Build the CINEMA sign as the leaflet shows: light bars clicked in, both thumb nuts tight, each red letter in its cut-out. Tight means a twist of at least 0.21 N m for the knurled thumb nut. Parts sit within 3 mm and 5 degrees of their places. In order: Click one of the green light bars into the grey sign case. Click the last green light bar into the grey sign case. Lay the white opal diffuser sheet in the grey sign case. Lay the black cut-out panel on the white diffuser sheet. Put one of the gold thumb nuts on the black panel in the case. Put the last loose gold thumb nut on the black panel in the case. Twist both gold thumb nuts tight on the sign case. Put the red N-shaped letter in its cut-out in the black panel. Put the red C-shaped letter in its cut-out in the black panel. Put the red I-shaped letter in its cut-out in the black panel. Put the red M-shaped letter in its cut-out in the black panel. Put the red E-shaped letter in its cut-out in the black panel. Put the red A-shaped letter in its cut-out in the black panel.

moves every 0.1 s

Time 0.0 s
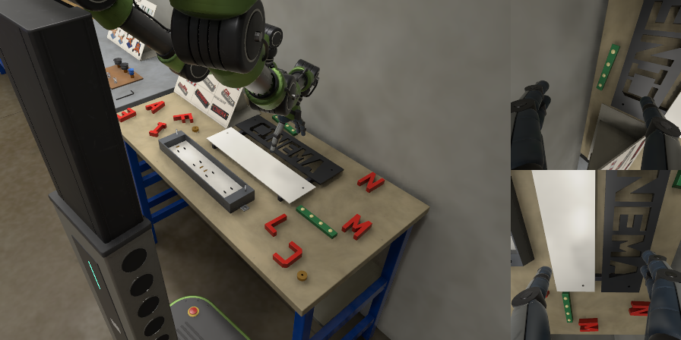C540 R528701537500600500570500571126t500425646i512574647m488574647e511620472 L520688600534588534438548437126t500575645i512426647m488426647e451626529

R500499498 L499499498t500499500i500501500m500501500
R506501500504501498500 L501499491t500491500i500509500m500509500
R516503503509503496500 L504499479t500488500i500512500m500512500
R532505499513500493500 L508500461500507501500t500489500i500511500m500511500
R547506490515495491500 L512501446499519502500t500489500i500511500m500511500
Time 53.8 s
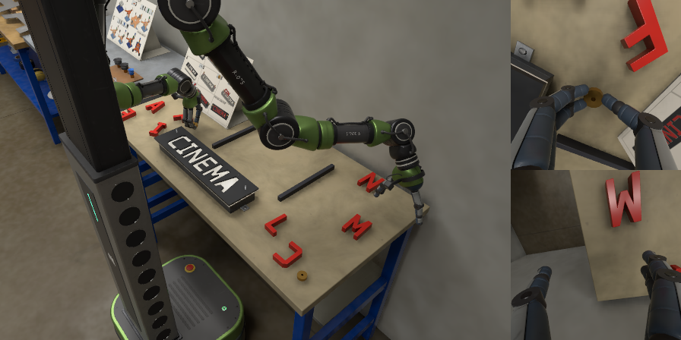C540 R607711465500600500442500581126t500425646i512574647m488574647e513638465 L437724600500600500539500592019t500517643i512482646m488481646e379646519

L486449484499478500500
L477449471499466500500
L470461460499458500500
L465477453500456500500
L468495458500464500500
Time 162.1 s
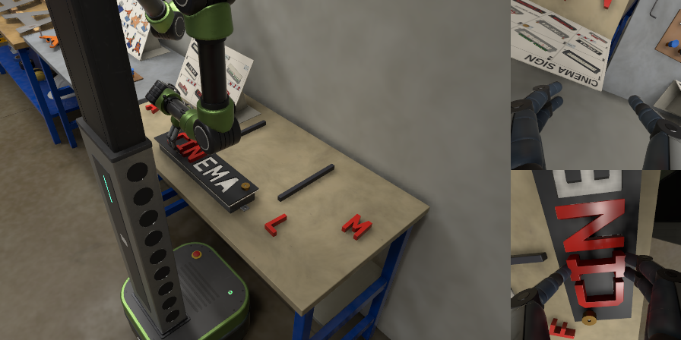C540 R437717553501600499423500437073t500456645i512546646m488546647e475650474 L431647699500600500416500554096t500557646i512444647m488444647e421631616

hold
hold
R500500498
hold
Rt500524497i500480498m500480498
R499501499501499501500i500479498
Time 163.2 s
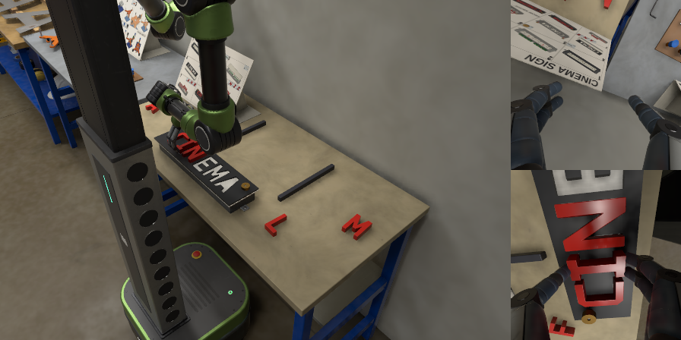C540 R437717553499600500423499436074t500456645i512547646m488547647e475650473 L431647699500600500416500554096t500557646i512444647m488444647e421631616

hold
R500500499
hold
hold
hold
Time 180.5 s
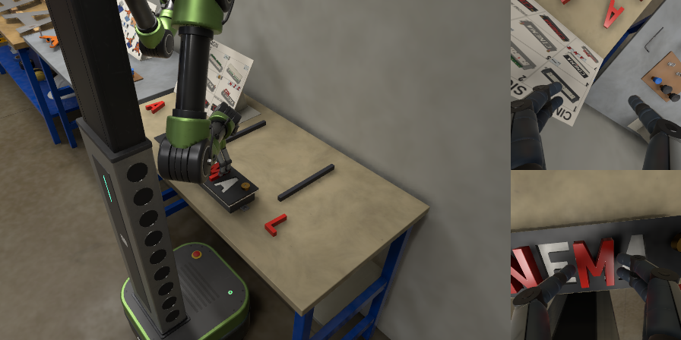C540 R468714517500600499564499423061t500461645i512539647m488539647e462633423 L411660682499600505403498525096t500557646i512444647m488444647e412641601

R527469512 L450539465504474500500
R543470519501500500500 L450540465504474500500
R553474523 L450540464504473499500
R558480526501500500500 L452542462503473499500
R556485526 L454542460502473498500
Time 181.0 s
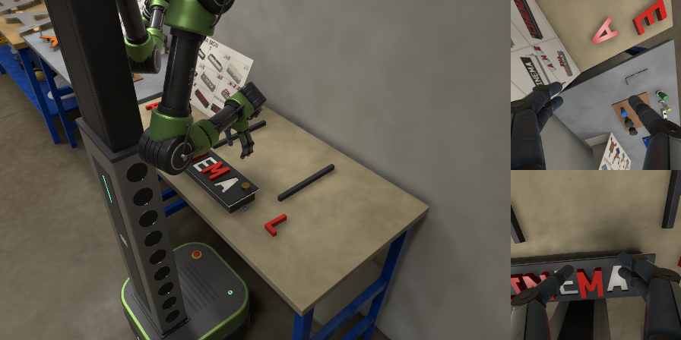C540 R488702527500600501564501423064t500459645i512540647m488540647e448640441 L388679667498599511401500483096t500557646i512444647m488444647e404648583

R546491521 L456541457501473498500
R533495515 L459540455500473498500
R518498507500500500500 L461539453498474498500
L463539452497474498500
L465540451496475498500
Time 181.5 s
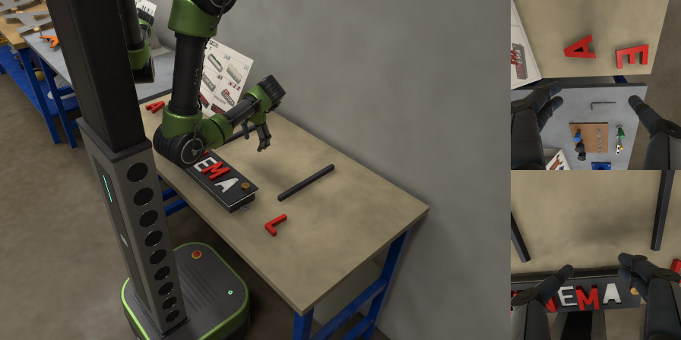C540 R500700532499600501564501423064t500459645i512540647m488540647e453646455 L370697646498600508417503445096t500557646i512444647m488444647e401650568

L468541450495476498500
L472542453494481497500
R500500500 L476541459494487498500
L484536473496493499500
L492530485
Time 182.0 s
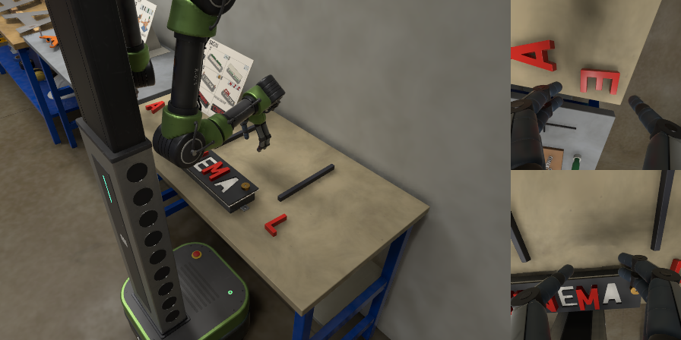C540 R499700532500600501564501423064t500459645i512540647m488540647e453646454 L359716629500600500432500427096t500557646i512444647m488444647e402651562

L497518494
hold
hold
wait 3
L501500500
L501500501
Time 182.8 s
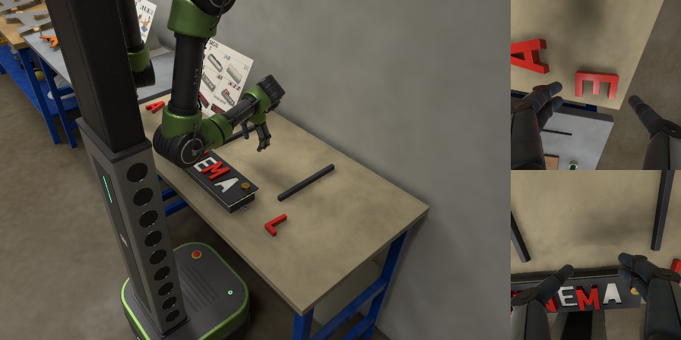C540 R499700533500600501564501423064t500459645i512540647m488540647e453646454 L359719628500600500432500426096t500557646i512444647m488444647e402651562

hold
hold
hold
L499508498
L499517496500499499500
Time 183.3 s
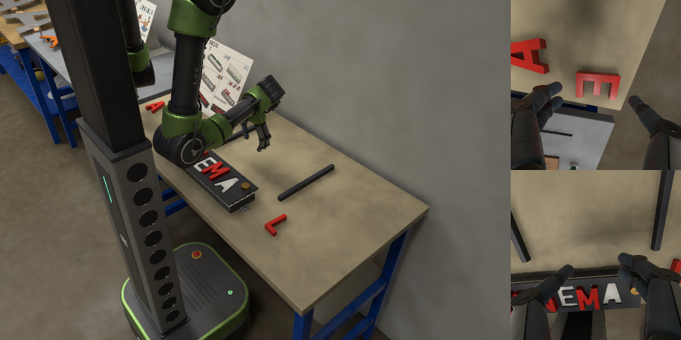C540 R499700533500600501564501423064t500459645i512540647m488540647e453646454 L359721628500600500432500426096t500557646i512444647m488444647e402651562

L500523496
L501523497
L501519498
L500514499
L500508499
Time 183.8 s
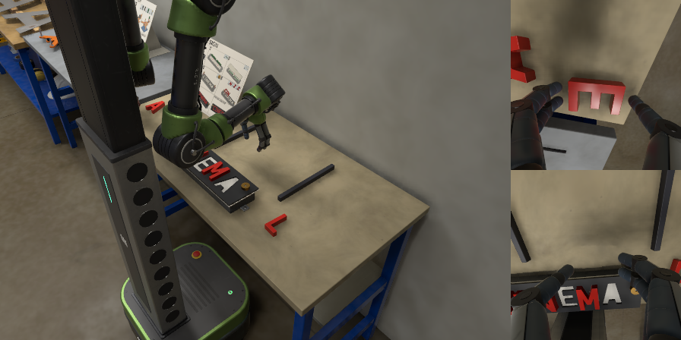C540 R499700533500600501564501423064t500459645i512540647m488540647e453646454 L359730627501600500433500426096t500557646i512444647m488444647e402650564

hold
hold
hold
Lt500492500i500508500m500508500
Lt500489500i500512500m500511500
Lt500489500i500512500m500512500
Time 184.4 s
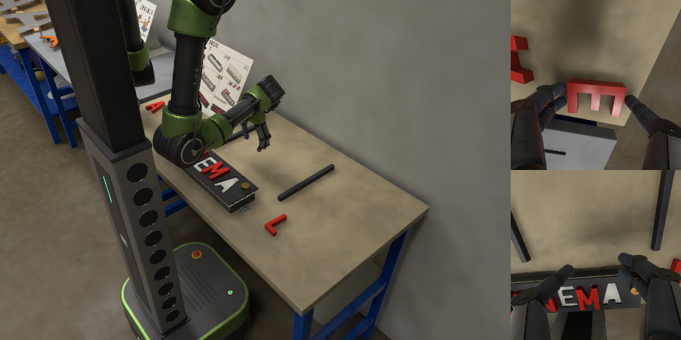C540 R499700533500600501564501423064t500459645i512540647m488540647e453646454 L359730627501600500433500426080t500549646i512452647m488452647e402650564

Lt500500499i500501500m500501500
Lt500493500i500505500m500505500
Lt500482498i500512499m500512499
Lt500472496i500520498m500520498
Lt500475496i500520498m500520498
L499494499t500473495i500524497m500524497
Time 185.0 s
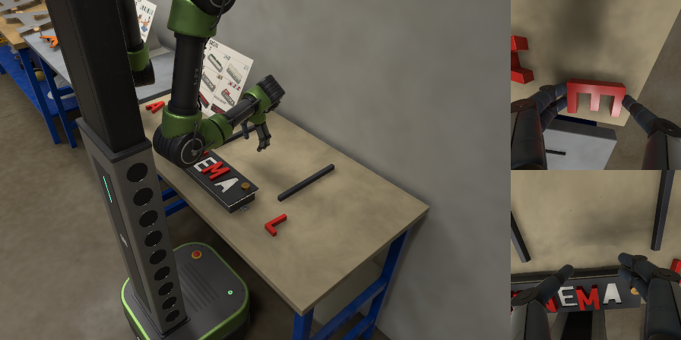C540 R499700533500600501564501423064t500459645i512540647m488540647e453646454 L359730627501600500433500426074t500545645i512454647m488454647e402650564

L499484500t500474496i500523497m500523497
L509476501t500475496
L526472503501501501500
L544473506503503501500t500476497i500521498m500521498
L558476509506504501500t500477497
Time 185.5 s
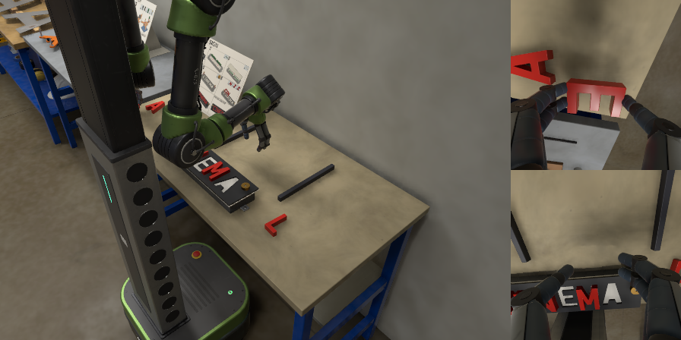C540 R499700533500600501564501423064t500459645i512540647m488540647e453646454 L367721629499600501432501427074t500545645i512454646m488454647e403650559

L566481511509505500500
L570486512511506498500
L570489511512506496500
L569490508513505495500
L569490503512504493500
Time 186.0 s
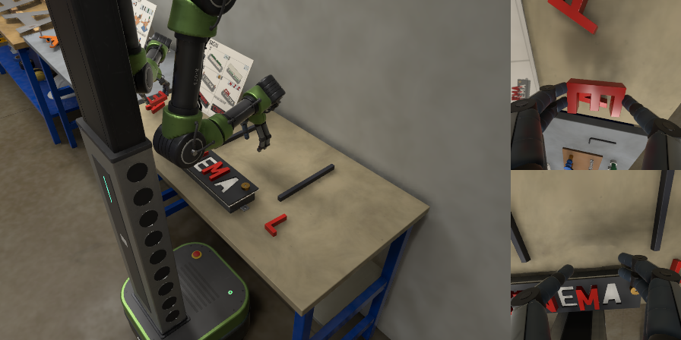C540 R499700533500600501564501423064t500459645i512540647m488540647e453646454 L397714634502598518426513434074t500545645i512454646m488454647e402650551

L570491497511502491500
L569492490509506491500
L567493481506513492500
L563494471502523496500
L558494462500533500500
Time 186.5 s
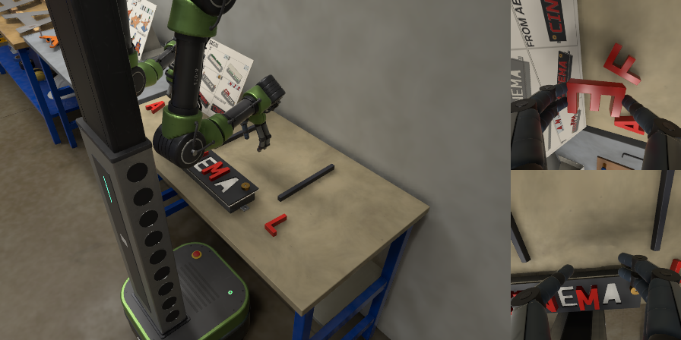C540 R499700532500600501564501423064t500459645i512540647m488540647e453646454 L428710629515595528419528448074t500545645i512454646m488454647e395649546

L552494454499542503500
L546494447499548505500
L539494443498551507500
L532494440498553509500
L523494440499553510500
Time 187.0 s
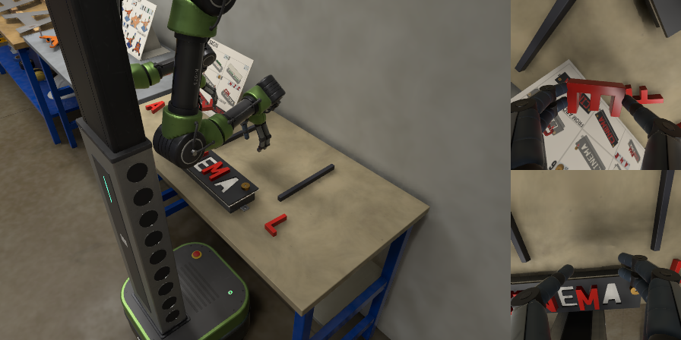C540 R499700532500600501564501423064t500459645i512540647m488540647e453646454 L449708606520597513403518515074t500545645i512454646m488454647e383647549

L515494441499553510500
L509494443499553510500
L506494446500554510500
L504495448501554509500
L504497451501554507500
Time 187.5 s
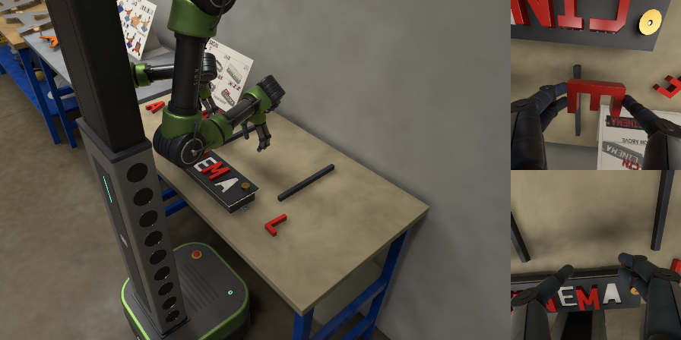C540 R499700532500600501564501423064t500459645i512540647m488540647e453646455 L453705580509600501444504582074t500545645i512454646m488454647e373646560

L504499453501554506500
L504500454501554505500
L503500454501554504500
L504500453500554502500
L505502450500555501500
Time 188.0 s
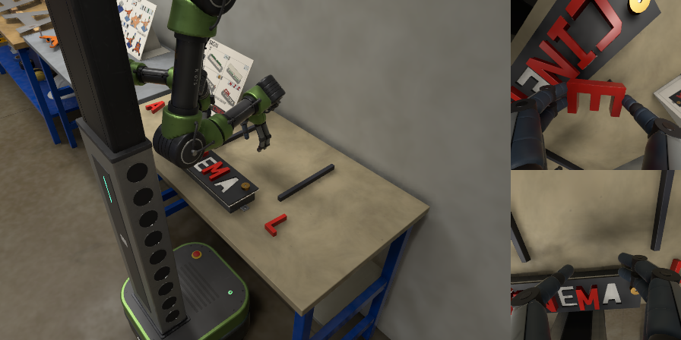C540 R499700532500600501564501423064t500459645i512540647m488540647e453646454 L455705559501600500523500597074t500545645i512454646m488454647e371644575

L506503446500555501500
L505506442500546500500
L503509439499532500500
L500514447499517500500
L499518465499508500500
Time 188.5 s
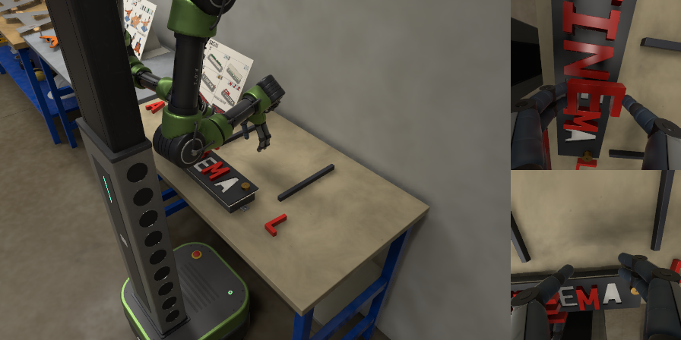C540 R499700532500600501564501423064t500459645i512540647m488540647e453646454 L456708534500600501575500566074t500545645i512454646m488454647e382646582

L499517483
hold
L499504498
hold
hold
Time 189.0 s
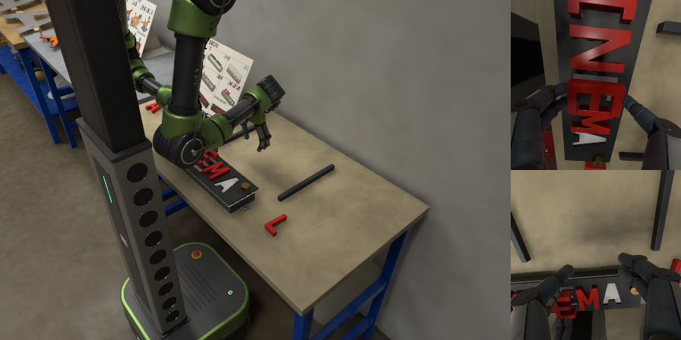C540 R499700532500600501564501423064t500459645i512540647m488540647e453646454 L456712530500600500577500564074t500545645i512454646m488454647e384647581

hold
L500501500
L499503500500500501500
L498505500
L498506500501500501500
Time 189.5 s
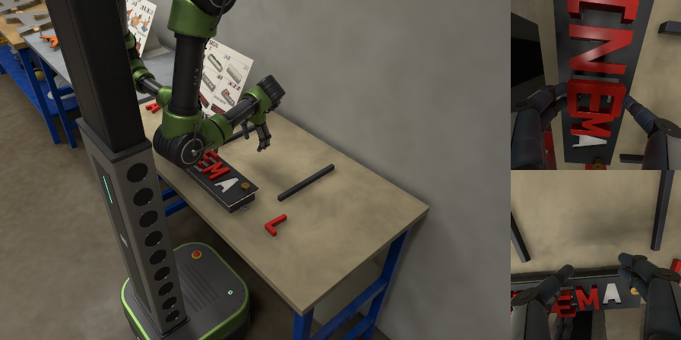C540 R499700532500600501564501423064t500459645i512540647m488540647e453646454 L456714530499600500577501564074t500545645i512454646m488454647e384647581

L498506500501500501500
L499506500
L499506499
L500507499
L499507500
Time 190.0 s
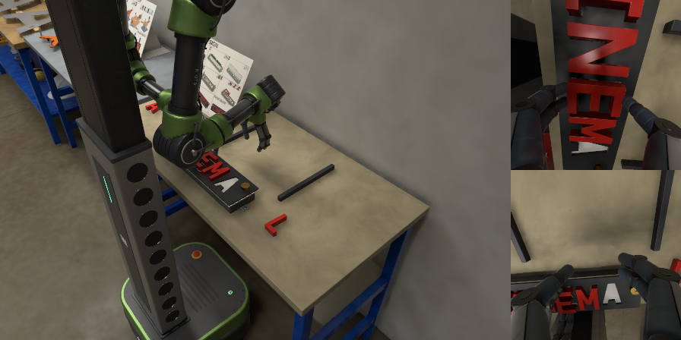C540 R499700532500600501564501423064t500459645i512540647m488540647e453646454 L456717530498600501577501564074t500545645i512454646m488454647e385647580

L500506500
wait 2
L499500500
Lt500481497i500518498m500517498
Lt500482498i500517499
Li500516499m500516499
Lt500482499i500515499m500515499
R507498496500503500500 Lt500492500i500507500m500507500
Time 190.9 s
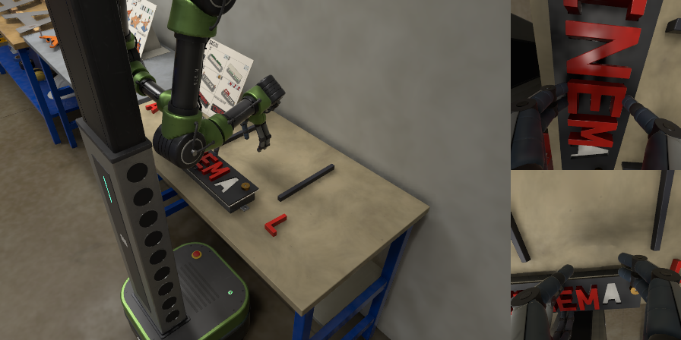C540 R499700532500600501564501423064t500459645i512540647m488540647e453646454 L456718530498600501577501564074t500546645i512455647m488455647e385647580

R517495490500507500500 Lt500499500i500501500m500501500
R528488483500519500500 Lt500501500i500499500m500499500
R535480477500532500500 Lt500502500i500498500m500498500
R537472475499543500500 L500494500t500503500i500497500m500497500
R537468476499549500500 L500484500500499500500t500505500i500495500m500495500
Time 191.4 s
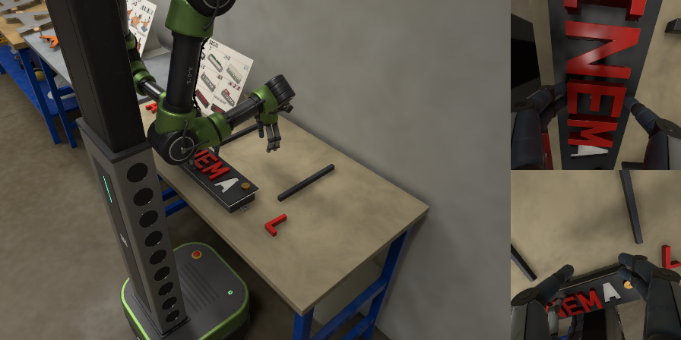C540 R512694525499600501533501406064t500459645i512540647m488540647e447645459 L456717530498600501577501564080t500549645i512452647m488452647e385647580

R535466478499552500500 L499475511500494500500
R534465479500553500500 L497471527500487500500i500498500m500498500
R534464479500552500500 L495474546500476500500t500501500
R536462478499552499500 L492479561500465500500
R539463476499548499500 L488486569500456500500
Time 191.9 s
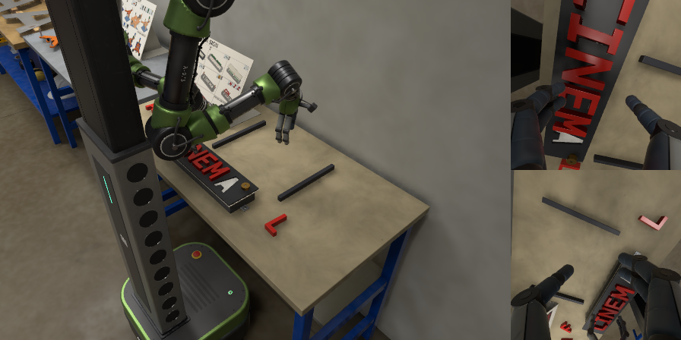C540 R528678515499600501455501411064t500459645i512540647m488540647e445645464 L454706544498600499557502582087t500553645i512448647m488448647e376645581

R542465474499543499500 L484491572500451499500
R538474475500530500500 L481495571500448499500
R531484480 L478496568501446499500
R520493487499505500500 L476498565501445499500
L473499564501445500500
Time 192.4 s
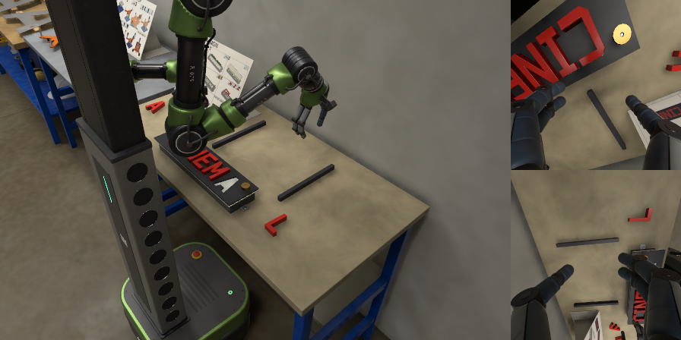C540 R543668506499600502423500437064t500459645i512540647m488540647e455649471 L446704576501600497481503598087t500553645i512448647m488448647e363642563

L471501564501445500500
L469503564502446500500
L468504564503446499500
L468504564503446499500
R500500500 L468504564503447498500
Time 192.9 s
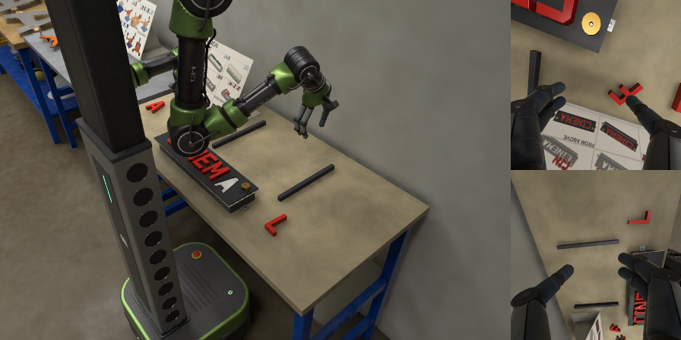C540 R544668505499600501423500437064t500459645i512540647m488540647e456649471 L433705604505600499414504551087t500553645i512448647m488448647e378645542

L467505564504449498500
L466506563505453498500
L465506562506457498500
L462507560507460498500
L460509559507462498500
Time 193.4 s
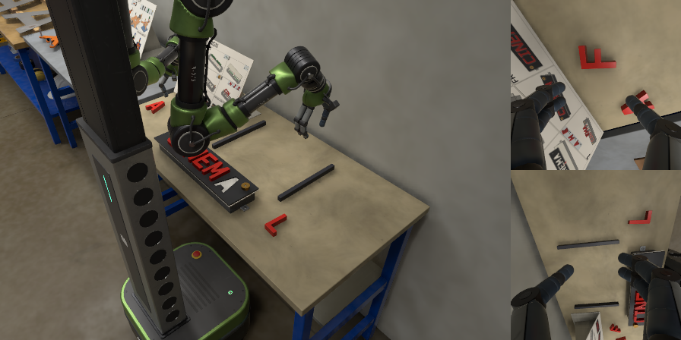C540 R544668505499600501423500437064t500459645i512540647m488540647e456649471 L418707632506599510402508481087t500553645i512448647m488448647e398650551

L456511556506463498500
L452512552505464498500
L448515538499468500500
L447519521492474501500
L459521506489482501500
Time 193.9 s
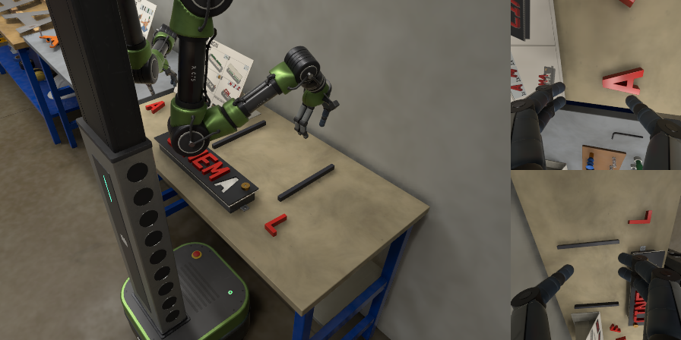C540 R544668505499600501423500437064t500459645i512540647m488540647e456649471 L396714652502599513425510435087t500553645i512448647m488448647e403650571

L477520497491490501500
L492514494
L499507495
hold
hold
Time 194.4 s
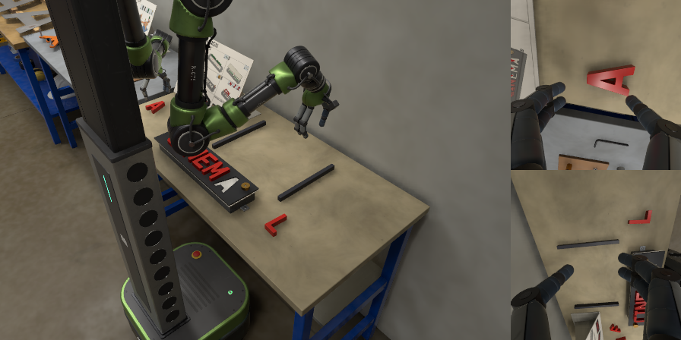C540 R544668505499600501423500437064t500459645i512540647m488540647e456649471 L391720651500600505431504428087t500553645i512448647m488448647e403649576

hold
L499506494498499500500t500497501i500501500m500502500
L500513488496498500500t500496501i500502500
L500519486495497500500t500490500i500507500m500507500
L500521489t500499500i500501500m500501500
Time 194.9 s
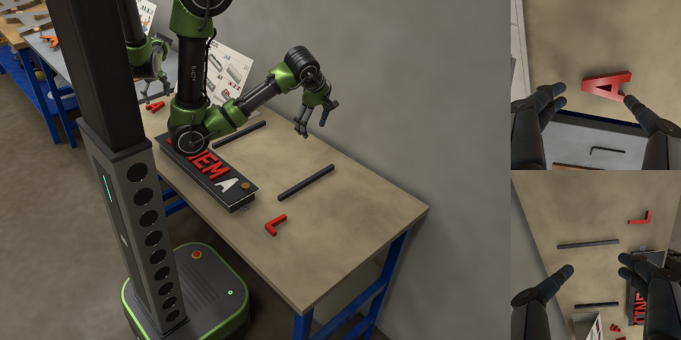C540 R544668505499600501423500437064t500459645i512540647m488540647e456649471 L391724648500600501432501427081t500548646i512450647m488451647e403649576

L500519493498499500500t500492499i500507500m500507500
L500515496t500502500i500501500m500501500
L500508498t500502500
Lm500498500
L499500499i500499500
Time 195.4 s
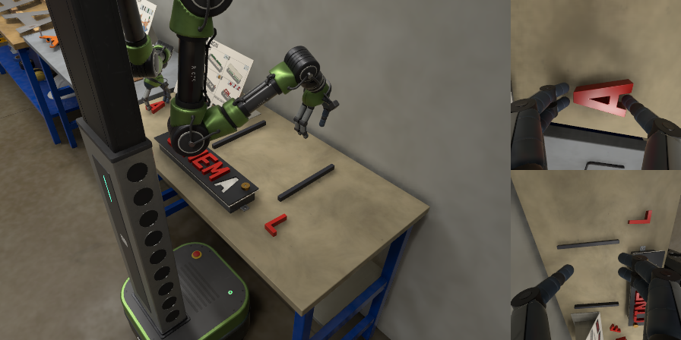C540 R544668505499600501423500437064t500459645i512540647m488540647e456649471 L391730647500600499433500426077t500548646i512454647m488454647e403649577

Lm500499500
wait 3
Lt500492500i500508500m500508500
Lt500488500i500512500m500512500
Lt500488500i500512500m500512500
Lt500498500i500502500m500502500
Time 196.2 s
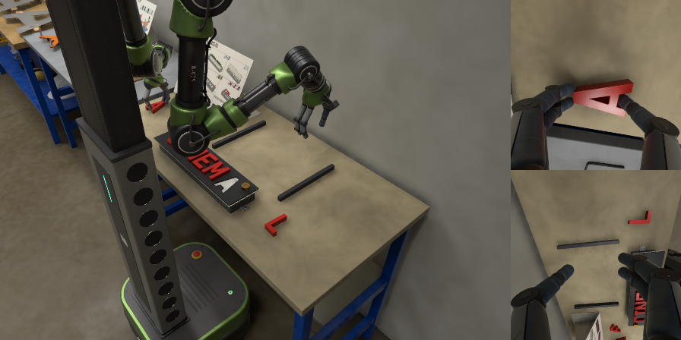C540 R544668505499600501423500437064t500459645i512540647m488540647e456649471 L391730647500600500433500426061t500539646i512462647m488462647e403649577

Lt500491498i500506499m500506499
Lt500481496i500514498m500513498
Lt500474493i500519496m500519496
Lt500477494i500519496
L500494500t500475494i500522496m500523496
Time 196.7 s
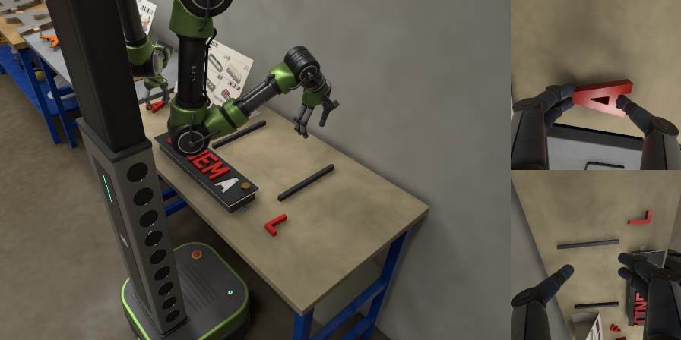C540 R544668505499600501423500437064t500459645i512540647m488540647e456649471 L391730647500600500433500426057t500537644i512462647m488462646e403649577

L500485501501500499500
L507476504505502499500
L519470508512506499500
L536469505516509498500
L552472496517509497500
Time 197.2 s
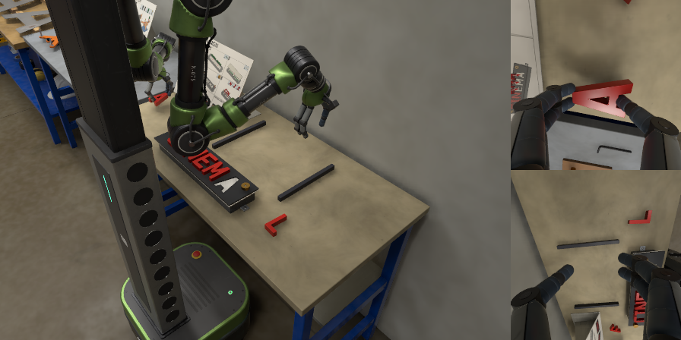C540 R544668505499600500423500437064t500459645i512540647m488540647e456649471 L397720650502599511428509431057t500537645i512463647m488462647e403650570

L562477484515508495500
L566481476512506494500
L566485471510504492500
L564488467508502490500
L561491463505501488500
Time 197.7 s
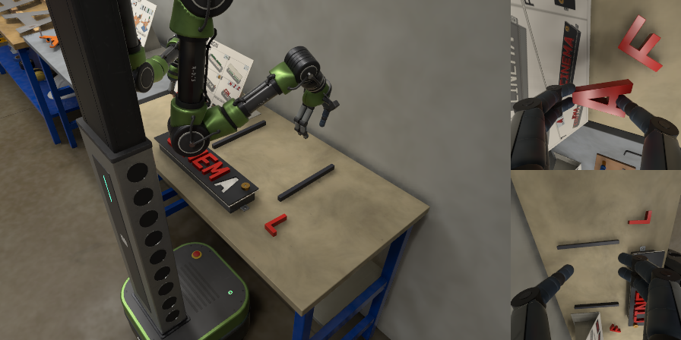C540 R544668505499600501423500437064t500459645i512540647m488540647e456649471 L426712640512595530424528441057t500537645i512463647m488462647e400650555

L559491460503500487500
L557492457500499487500
L554492453498497488500
L552493450496496488500
L549494446494496489500
